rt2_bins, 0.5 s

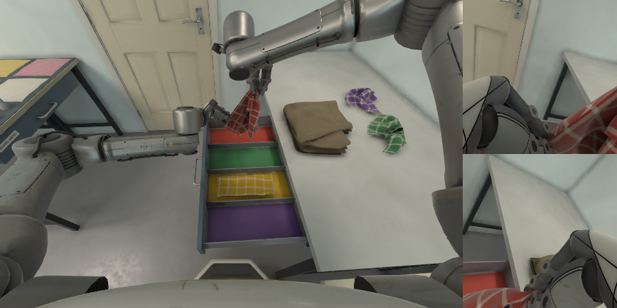R 707 -90 1021, -2 -7 -100, 77 -63 3, 0, tips 17 43 134, 27 54 136, 6 54 137, -12 51 131. L 690 12 909, 24 -72 -65, -95 -32 0, 0, tips 17 -42 135, 25 -54 136, 6 -53 136, -11 -51 132. Base. Head 0 52. Camera 132 1 1376, 62 0 -79, 0 -100 0

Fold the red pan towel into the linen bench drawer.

0 127 123 124 131 119 167 255 128 128 128 128 128 128 128 128 128 128 128 128 127 140 138 152 127 118 255 128 128 128 128 128 128 128 128 128 128 128 128 128 128 128 128 128
